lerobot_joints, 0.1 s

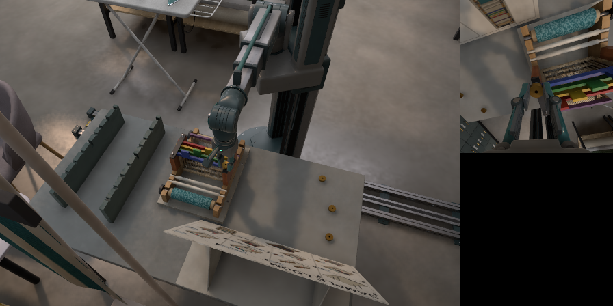R joints -61 97 103 103 0 -97 -165, 372 576 193, 0 0 -100, 71 -70 0, 24. Torso joints 704. Base. Camera 491 1188 1109, -13 -58 -81, -97 22 -1
{"j1.pos": -60.8, "j2.pos": 96.6, "j3.pos": 102.8, "j4.pos": 102.8, "j5.pos": 0.0, "j6.pos": -96.9, "j7.pos": -164.7, "grip.pos": 25, "t1.pos": 704.2, "forward.pos": 0.0, "left.pos": 0.0, "turn_left.pos": 0.0}

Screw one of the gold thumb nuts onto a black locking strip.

{"j1.pos": -60.8, "j2.pos": 96.1, "j3.pos": 102.5, "j4.pos": 102.5, "j5.pos": 0.0, "j6.pos": -96.3, "j7.pos": -164.6, "grip.pos": 0, "t1.pos": 704.2, "forward.pos": -0.1, "left.pos": 0.1, "turn_left.pos": 0.0}
